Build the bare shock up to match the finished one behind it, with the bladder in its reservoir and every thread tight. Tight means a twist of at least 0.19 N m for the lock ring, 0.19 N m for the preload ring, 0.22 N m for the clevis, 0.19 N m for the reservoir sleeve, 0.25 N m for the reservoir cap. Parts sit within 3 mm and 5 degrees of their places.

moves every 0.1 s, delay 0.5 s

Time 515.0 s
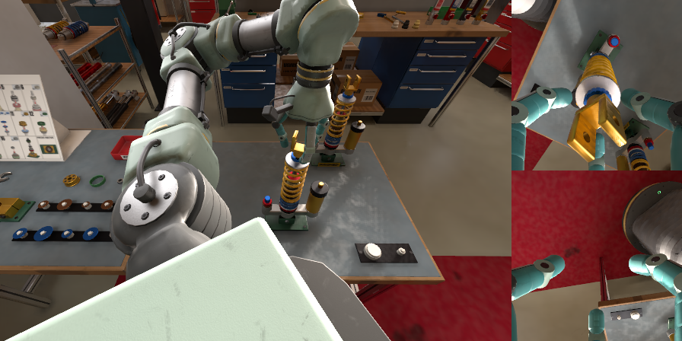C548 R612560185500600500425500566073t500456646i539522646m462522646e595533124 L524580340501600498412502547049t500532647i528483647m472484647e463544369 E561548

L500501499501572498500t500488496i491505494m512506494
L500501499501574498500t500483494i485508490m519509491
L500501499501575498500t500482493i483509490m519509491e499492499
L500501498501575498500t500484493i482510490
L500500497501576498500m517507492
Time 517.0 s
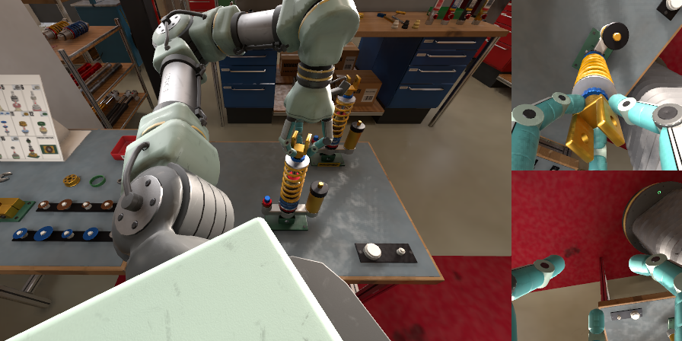C548 R612560185500600500425499566073t500456646i539522646m462522646e595533125 L524580339500600497576498436028t500522647i519489646m480491647e461538368 E561548

L500500502501575498500m519503492
L500500501501575498500
L501500501501572497500
L501500501500553498500
L501500501500532498500
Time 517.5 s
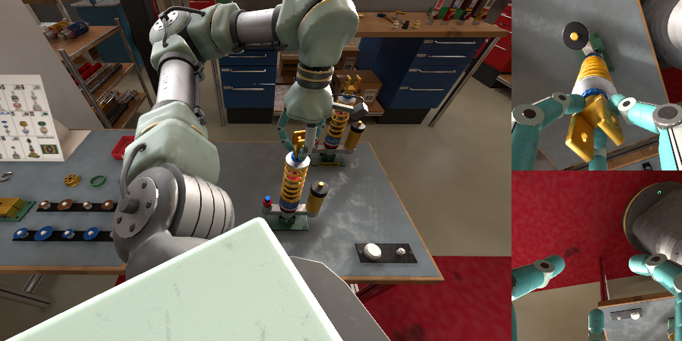C548 R612561185500600500425499566073t500456646i539522646m462522646e595533125 L524580339500600497487497401028t500522647i519490646m481491646e461536368 E561548

hold
hold
hold
Lm518502492
L500501499500500500500
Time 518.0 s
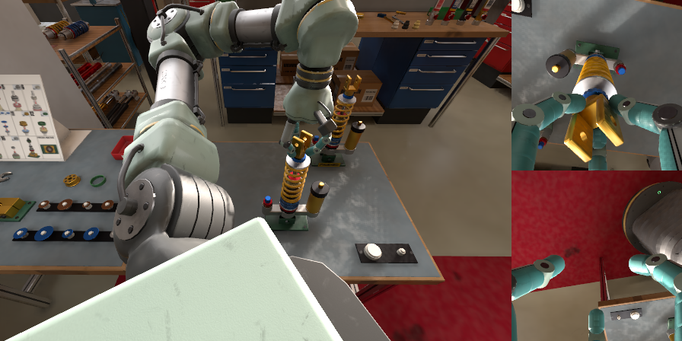C548 R612560185500600500425500566073t500456646i539522646m462522646e595533124 L523580339500600498420499441028t500522647i519490647m481491646e461536367 E561548

hold
hold
hold
L501500500500498500500t500489495i484508492m515502494
L502499500500497499500t500495498i493503497m507501498
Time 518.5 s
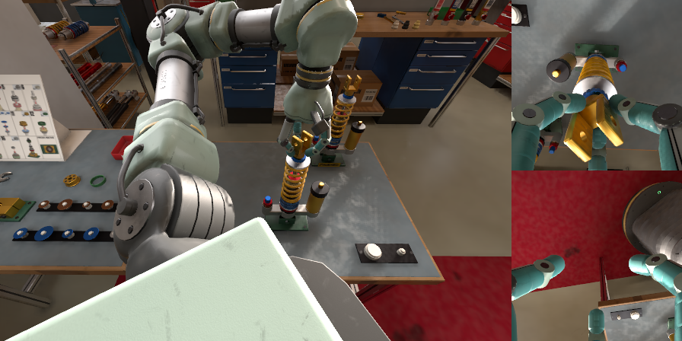C548 R612560185500600500425500566073t500456646i539522646m462522646e595533125 L523580339500600498415499447028t500522647i520490647m481490646e460536367 E561548

L503500500500496499500t500501500i501500500m499500500
L503500499500492499500t500502500i501499500m498499500
L502501499500475500500t500502500i502498500m498498500
L501501499500454501500t500502500i503497500m498497500
L500501500500437502500t500509499i508494500m492493500
L499500500500428502500t500513499i510493500m489493500
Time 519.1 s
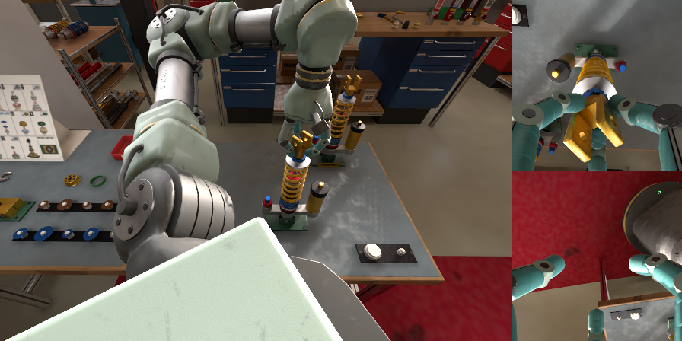C548 R612560185500600500425500566073t500456646i539522646m462522646e595533124 L523580339500600498416499446029t500523647i520490647m481490646e460536367 E561548

L499500500500425502500t500511499i509494500m492494500
L499501500500425501500t500504500i505497500m496497500
L499501499500425501500t500499500
L500501499500425501500e503501501
L499501499500425502500
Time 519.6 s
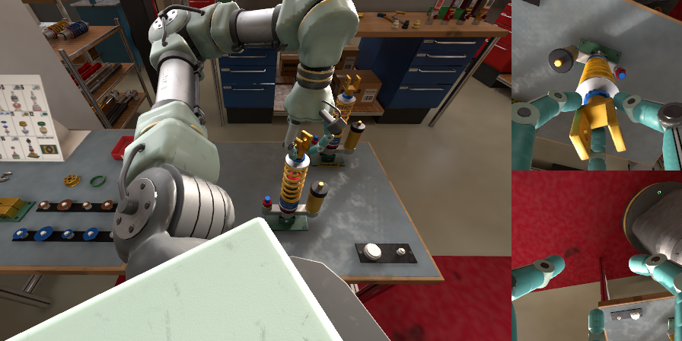C548 R612561185500600500425499566073t500456646i539522646m462522646e595533124 L524580339500600498449498414044t500531647i526486647m474486646e461537368 E561548

L499501500500425502500i499500500
L499501500500425502500
L499501499500424501500
L499501499500424501500
L499501499500424501500
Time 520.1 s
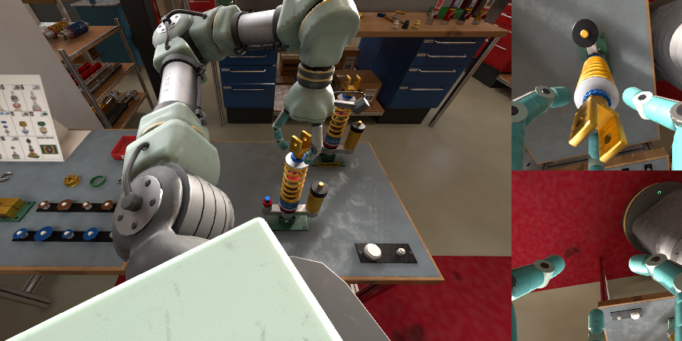C548 R612561185500600500425500566073t500456646i539522646m462522646e595533124 L524580339500600498535498406059t500538647i533482647m468482646e462538368 E561548

L499501500499425502500e503501500
L498501500499425502500
L498501499499425502500
L498500499500425502500
L499501499500425502500
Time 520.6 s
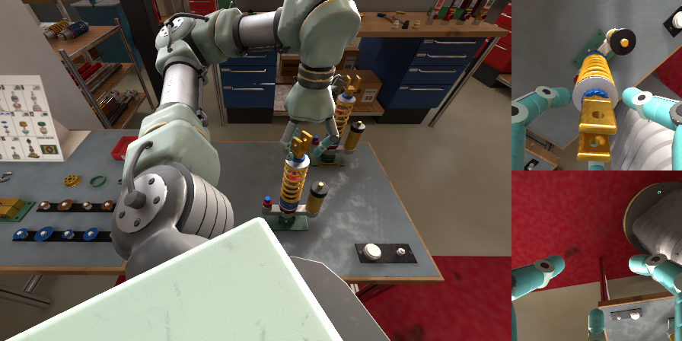C548 R612561185500600500425499566073t500456646i539522646m462522646e595533124 L525580339500600498599500489058t500537647i532482647m468482646e463540369 E561548

L499501499500425502500
L500501499500425502500
L499501499500425502500
L499501500500424502500
L499500500500424502500e502502501
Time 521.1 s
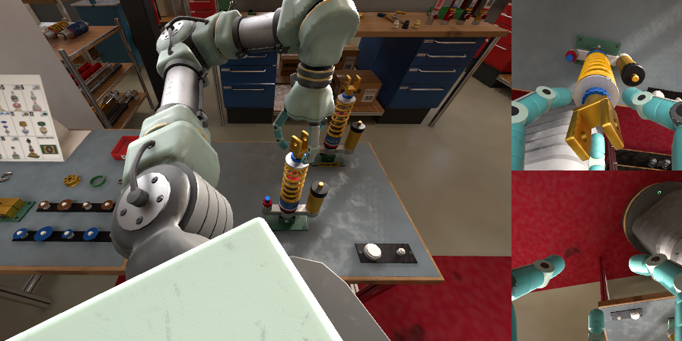C548 R612561185500600500425500566073t500456646i539522646m462522646e595533124 L525580340500600497563502578058t500537647i532482647m468482646e463542369 E561548

L499500500500424502500
L499501499500428501500
L499501499500447501500
hold
hold
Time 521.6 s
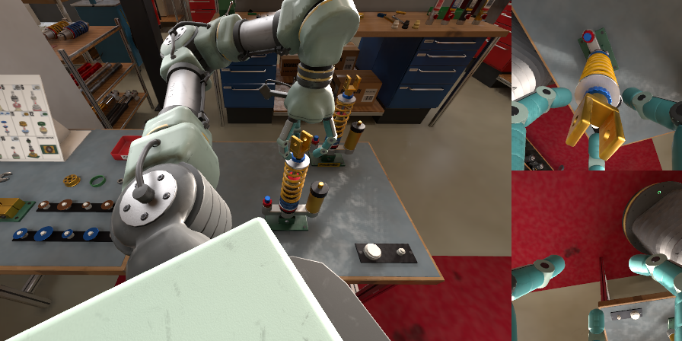C548 R612561185500600500425500566073t500456646i539522646m462522646e595533124 L524580340500600497469503595058t500537647i532482647m468482646e463544369 E561548

L499501500500496500500
hold
hold
hold
L498500499500501500500t500496500i496502500m503502500
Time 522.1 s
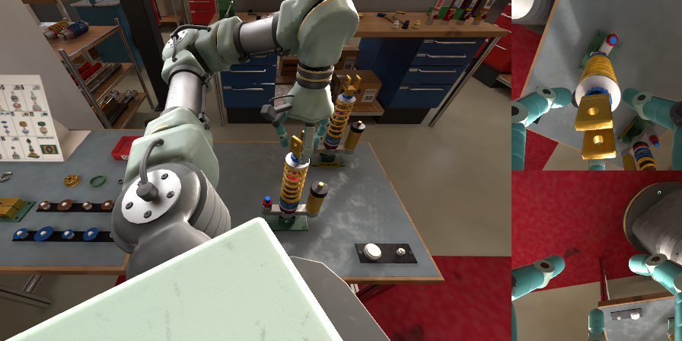C548 R612561185500600500425500566073t500456646i539522646m462522646e595533124 L524580340501600498412502548058t500537647i532482647m468482646e464545369 E561548

L498500500500502500500t500488500i489506500m510506500
L498500500500503500500t500488500i489506500m510506500
L499501500500507500500t500488500i489507500m510506500
L499501499500525499500t500488500i489507500m510506500
L500501499500545499500t500488500i500501499m505503500
L499502499500563498500t500498499i494504497m504501498
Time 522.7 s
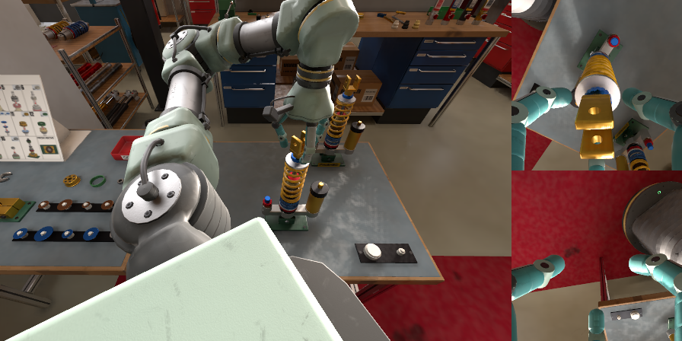C548 R612561185500600500425500566073t500456646i539522646m462522646e595533124 L524580340501600498411502546054t500535647i530483647m470482646e464545369 E561548

L499502499501571498500t500493495i488509493m511505494
L499502499501575498500t500489493i481513490m517508491
L499501499501575498500i483513491
L499500499501575498500t500488494i482513490m517508491
L499501499500575498500m517508492e499492499
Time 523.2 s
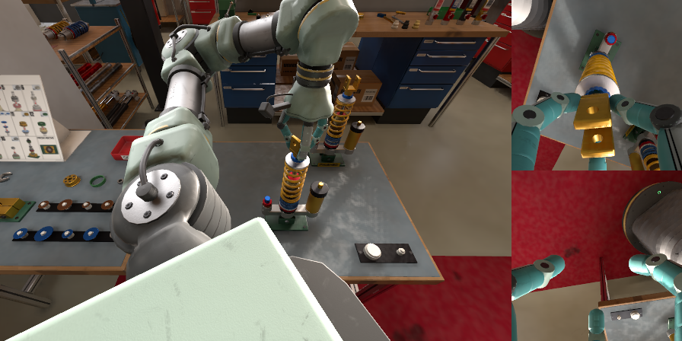C548 R612561185500600500425499566073t500456646i539522646m462522646e595533124 L524580340501600498422502563031t500521648i521487649m479489648e463544369 E561548

L499501500500575498500i483514491
L499501500501576498500
L499500501501576498500
L499500501501576498500
L500500502500575498500
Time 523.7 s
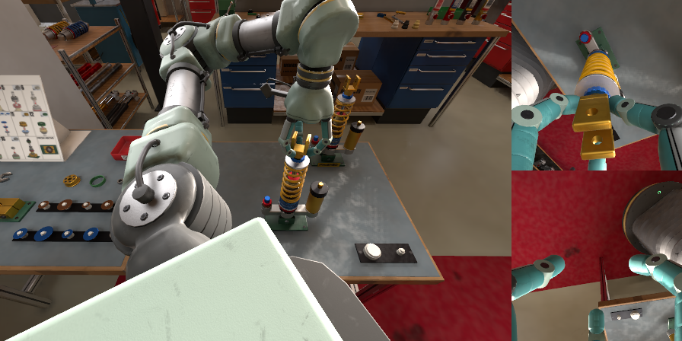C548 R612561185500600500425499566073t500456646i539522646m462522646e594533124 L524580340501600498517502599029t500520646i519487647m480489646e463543369 E561548

L500500502500575497500
L500500502500575497500i485515492m518507492
L500500501501575497500
L501500501501576497500e499491498
L501500501501576497500
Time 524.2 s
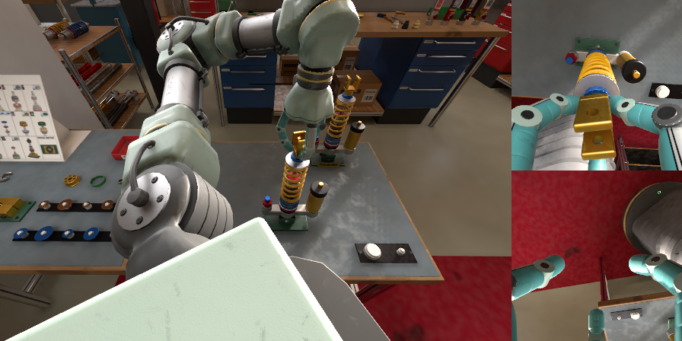C548 R612561185500600500425499566073t500456646i539522646m462522646e595533125 L525580339500600498588501547028t500521646i519487647m480489646e462541369 E561548

L501500501500576497500
L501500500500575497500
L502500500500575498500
L502499500501575498500
L502499499501576498500i486515492m518507492
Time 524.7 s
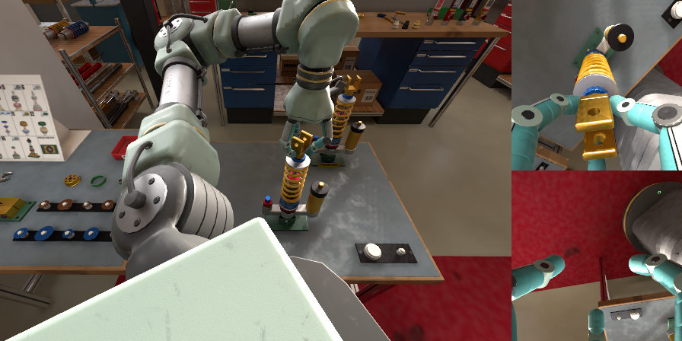C548 R612561185500600500425500566073t500456646i539522646m462522646e595533125 L524580339500600498582499443028t500521646i519487647m480489646e462539368 E561548

L502500499500576497500
L501500498500576497500
L501500498500572498500
L501499498500553498500
L501499497500532499500
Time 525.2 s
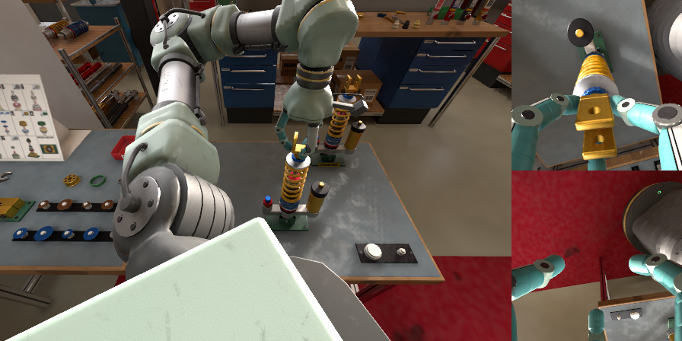C548 R612560185500600500425500566073t500456646i539522646m462522646e595533124 L524580339500600498497498400028t500521646i519487647m480489646e461537368 E561548

hold
hold
hold
Lt500487494i486515491m517506492
L500500498
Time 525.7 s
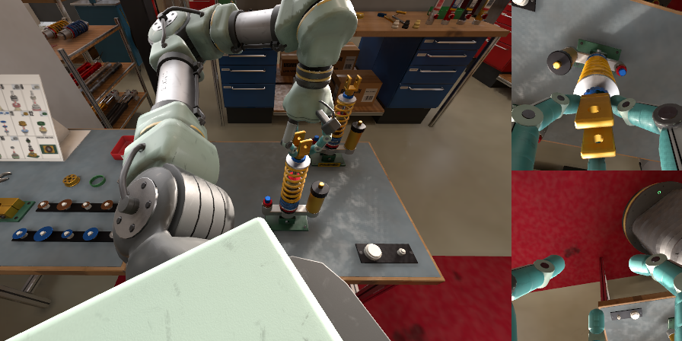C548 R612560185500600500425500566073t500456646i539522646m462522646e595533124 L524580340501600498420499441028t500521646i519488647m481489646e460537367 E561548

hold
hold
hold
L500500497500499500500t500489495i487511493m513505494
L500500496500498500500t500495498i495506497m506502498
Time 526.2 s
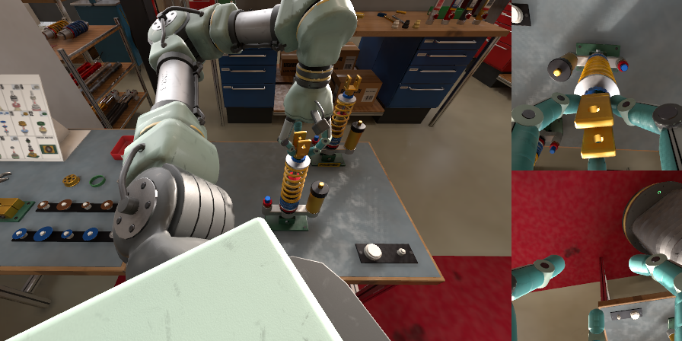C548 R612560185500600500425500566073t500456646i539522646m462522646e595533124 L524580340501600497415499447028t500521646i519488647m481489646e460537367 E561548

L500500496500497500500t500501500i501500500m499500500
L500500497500492500500t500502500i502499500m499499500
L499500497500474501500t500503500i503499500m498499500
L499500498499453502500t500504500i504499500m498498500
L499500498499435502500t500510500i509495500m491495500
L499501499499426502500t500514500i510494500m488494500
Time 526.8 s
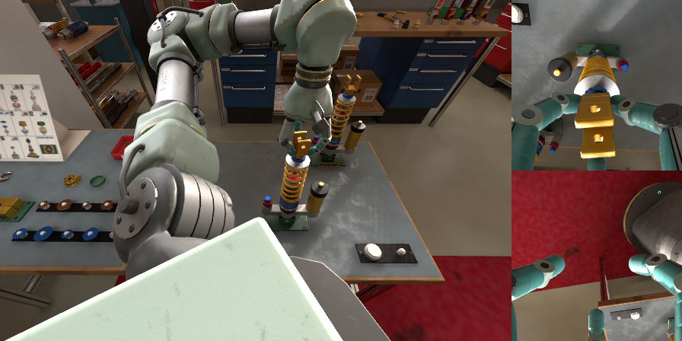C548 R612560185500600500425500566073t500456646i539522646m462522646e595533124 L524580340501600498416499446029t500522646i520488647m481489646e460537367 E561548

L499500499500423502500t500513499i507496499
L499501499499423502500t500505500m496498500
L499500499499423502500t500499500
L499501499499423502500m501501500e502500500
L499501499499422502500t500498500
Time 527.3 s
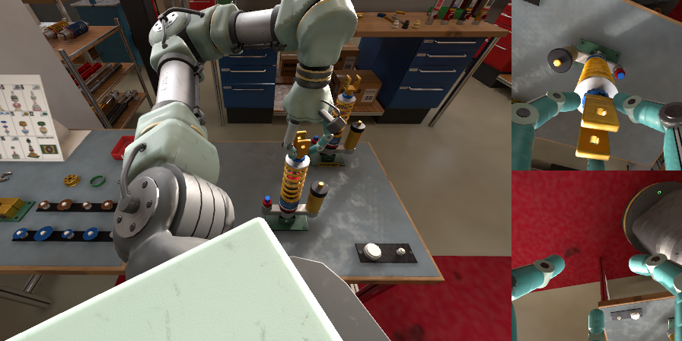C548 R612560185500600500425499566073t500456646i539522646m462522646e595533124 L524580339501600497450498413046t500531647i527485647m474484647e461538368 E561548

L499501499500426502500m501500500
L499501499500445502500
L499501500500468501500
hold
hold
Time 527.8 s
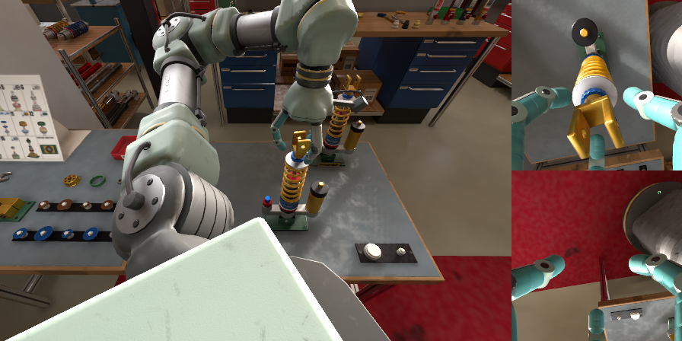C548 R612560185500600500425500566073t500456646i539522646m462522646e595533124 L524580339500600497548497412059t500538646i532482646m467481647e461539368 E561548

hold
L499501499
Lt500496500i497502500m504502500
L499501499500501500500t500488500i490506500m511506500
L499501499500502500500
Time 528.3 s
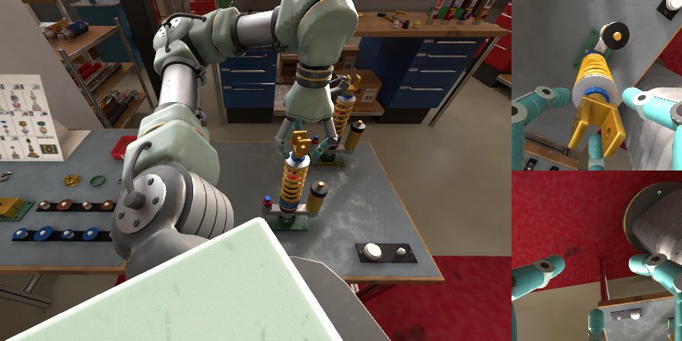C548 R612560185500600500425499566073t500456646i539522646m462522646e595533124 L524580339501600497588498453058t500537646i532482646m468481647e461540368 E561548

L499501499500503500500t500488500i490506500m511506500
L499501500500506500500t500488500i490506500m511507500
L499501500500522499500t500501500i501500500m511507500
L499501500500540499500t500497499i497502499m502502499
L498501500500555498500t500488494i487509493m512507492
L499501500501562498500t500478490i476515487m521512485
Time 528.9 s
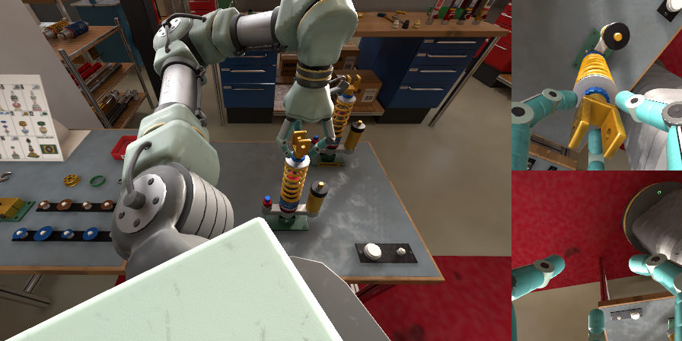C548 R612560185500600500425500566073t500456646i539522646m462522646e595533124 L524580339501600497588498453038t500527647i524486647m477486647e461540368 E561548

L499501499501565498500t500480491i479514488m521512487
L498500499501566498500t500479490i477515487m523513486
L498500499501566498500t500481492i481513489m520512488
L498500499500564498500t500479490i478514487m523514486
L498500499500551498500t500477489i476516485m525515484
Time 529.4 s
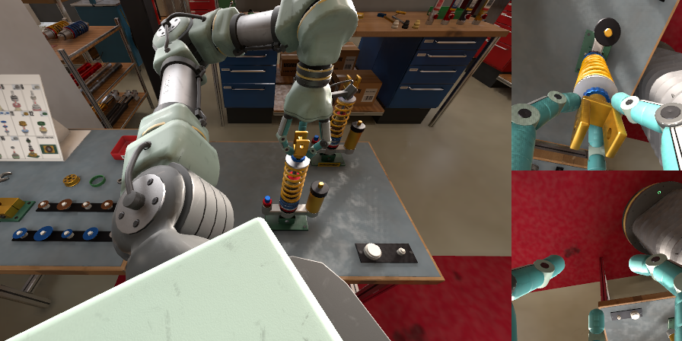C548 R612560185500600500425500566073t500456646i539522646m462522646e595533124 L524580339500600496562497422031t500524647i521487647m482489647e461539368 E561548

L498500500500537499500t500475488i473518483m528517481
L498500500500525499500
L498500500500520499500i474518483
L498500500500518499500
L498500500500517499500
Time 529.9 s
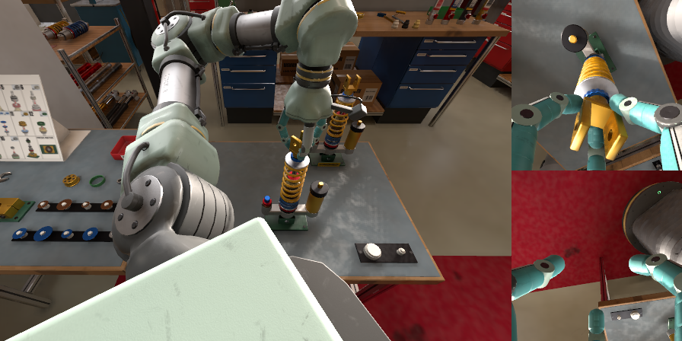C548 R612560185500600500425499566073t500456646i539522646m462522646e594533124 L524580339500600497482497402029t500523647i519487646m482489646e460538368 E561548

L498500500500517499500
L498499500500517499500e500494499
L498499500500517499500i476519483
L498499500500516499500
hold
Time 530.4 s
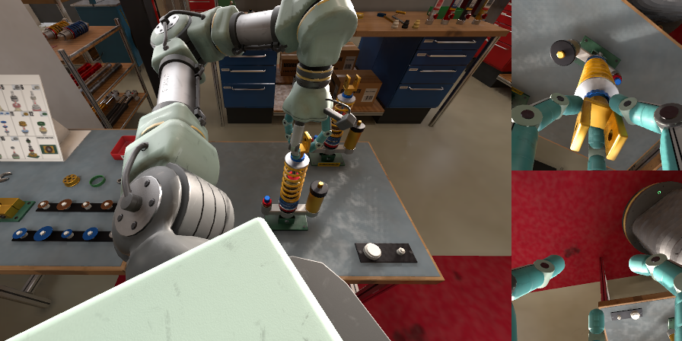C548 R612560185500600500425499566073t500456646i539522646m462522646e594533124 L524580339501600497450498414029t500523647i519488646m482490646e460538368 E561548

L498500500500507500500
hold
hold
Li476521483
hold
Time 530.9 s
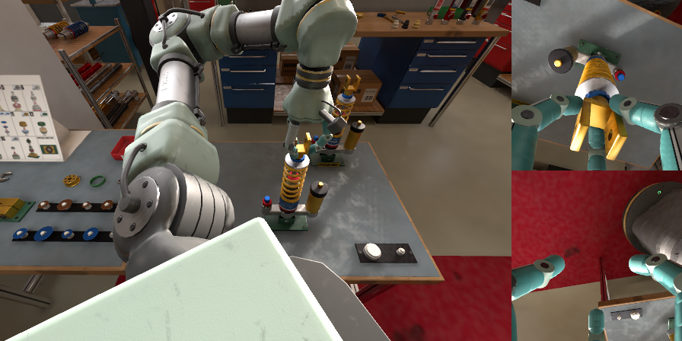C548 R612561185500600500425499566073t500456646i539522646m462522646e594533124 L524580339500600497434498425029t500523647i519487646m482490646e460537368 E561548

L498501500500500500500
hold
hold
hold
Lt500479490i479518486m525514484
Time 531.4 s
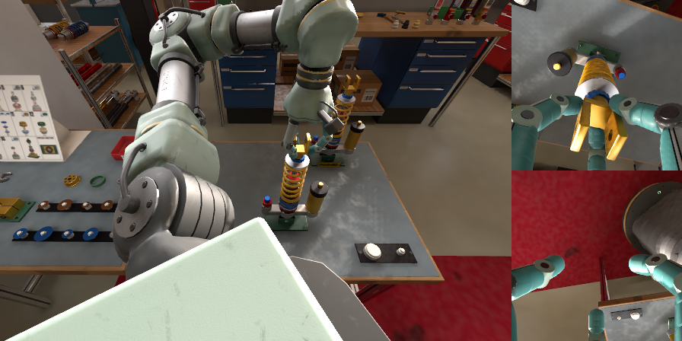C548 R612561185500600500425499566073t500456646i539522646m462522646e594533124 L524580339500600497430498429029t500523647i519488646m481490646e460537368 E561548

L498500500t500491497i491508496m511506495
L498499500500501499500t500501500i501500500m499500500
Lt500502500i501499500m499499500
L498500500t500503500i502499500m498499500
Lt500503499i503499499m498498499
Lt500510499i509496499m490494499
Lt500513499i512495499m489493500
Lt500508500i509497500
Lt500502500
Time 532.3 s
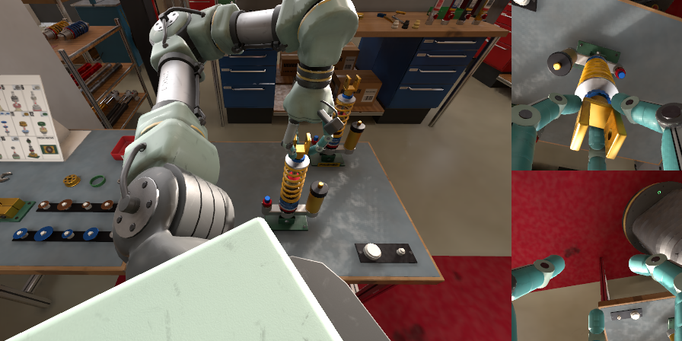C548 R612561185500600500425499566073t500456646i539522646m462522646e595533124 L524580339500600497429498429035t500526647i521486647m479488647e460537368 E561548

L499500500
L499493500
L500483500
L501468499500499500500
L501455498500498500500
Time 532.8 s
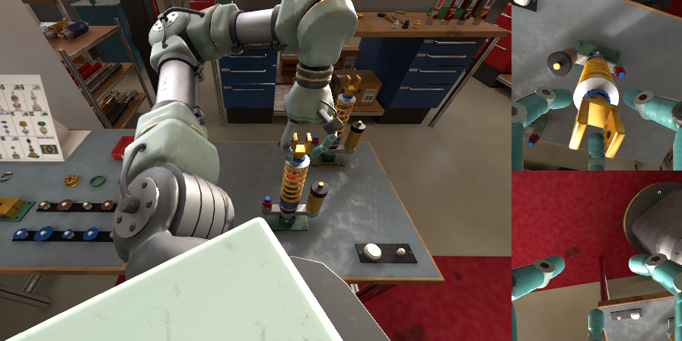C548 R612561185500600500425500566073t500456646i539522646m462522646e595533124 L524580339500600497429498429058t500538646i532482646m468482647e460537368 E561548

L501455498501491500500
L499465499501484500500
L498478501501478500500
L496484503501475501500
L496486506501474501500
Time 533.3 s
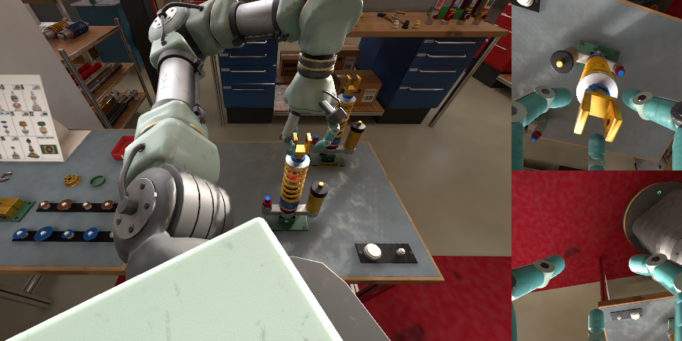C548 R612561185500600500425500566073t500456646i539522646m462522646e595533124 L524574339500600497430498429059t500537646i532482646m468481647e461535367 E561548

L495487508501473501500
L495488511501473501500
L495490513501473500500
L494494517501474500500
L493499521501475500500
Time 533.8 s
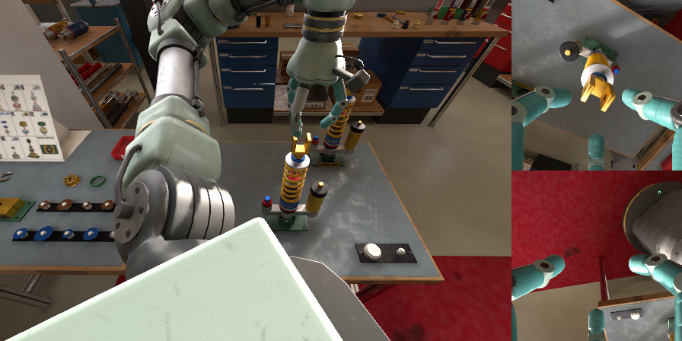C548 R612561185500600500425500566073t500456646i539522646m462522646e595533124 L524562340501600498448499415059t500537646i532482646m468481647e463529366 E561548

L493506519501479501500
L494512515501484501500
L496512509501490501500
hold
L498504501500498500500
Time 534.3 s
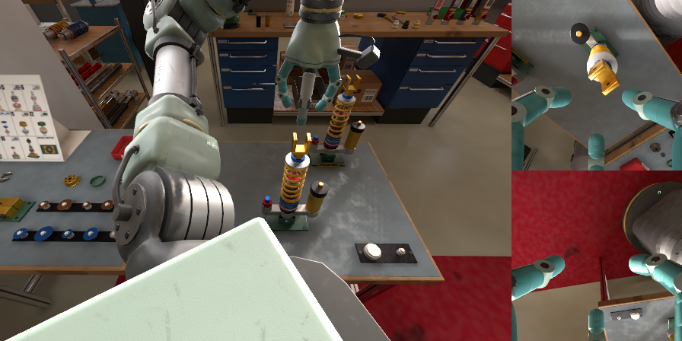C548 R612561185500600500425499566073t500456646i539522646m462522646e595533124 L522558345501600499484500401059t500537646i532482646m468481647e461528366 E561548

hold
hold
L501498504
L503495510
L506489521
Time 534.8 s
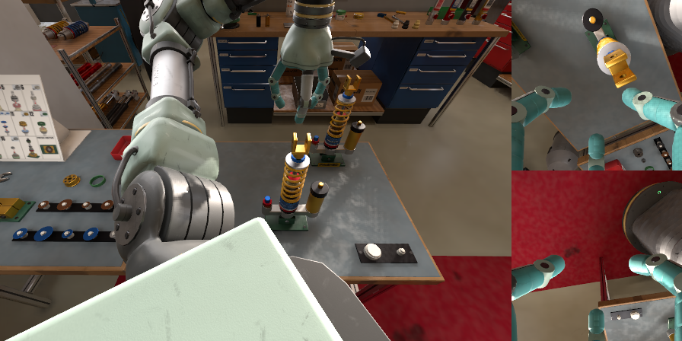C548 R612561185500600500425500566073t500456646i539522646m462522646e595533124 L521561350499600500499500400059t500537646i532482646m468481647e459531366 E561548

L509484530
L510480537
L510480539e508476494
L508483534e508478494
L506487526e507480494
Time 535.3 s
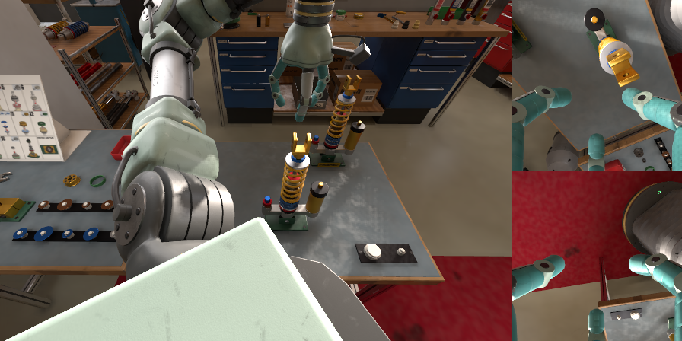C548 R612561185500600500425500566073t500456646i539522646m462522646e595533124 L522560352500600500499500400059t500537646i532482646m468481647e459530366 E561548

L504492515
hold
hold
hold
hold
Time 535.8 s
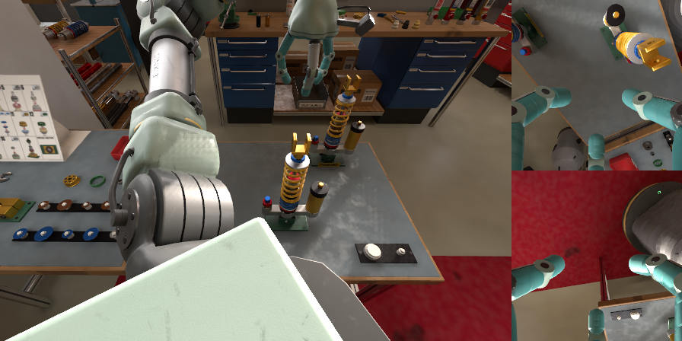C548 R612561185500600500425500566073t500456646i539522646m462522646e595533124 L525553366500600499499499400059t500537646i532482646m468481647e461523364 E561548

hold
hold
hold
hold
hold
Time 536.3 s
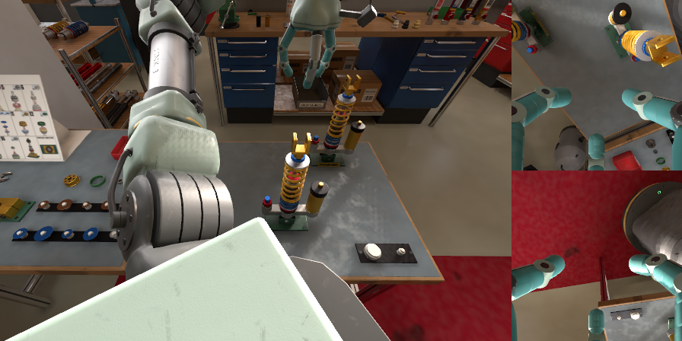C548 R612560185500600500425500566073t500456646i539522646m462522646e595533124 L526551368500600500499500400059t500537646i532482646m468481647e462521363 E561548

hold
hold
hold
hold
hold
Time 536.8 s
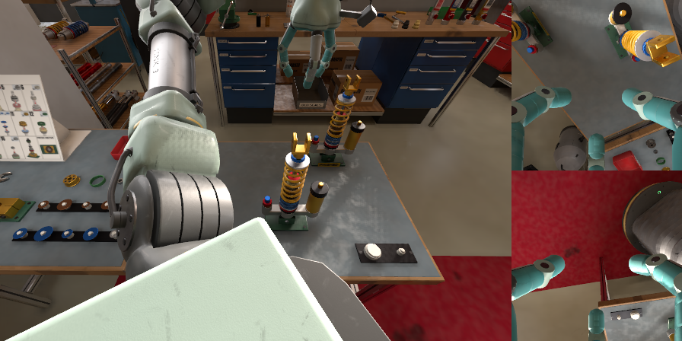C548 R612560185500600500425500566073t500456646i539522646m462522646e595533124 L526551367500600500499500400059t500537646i532482646m468481647e462521363 E561548

done
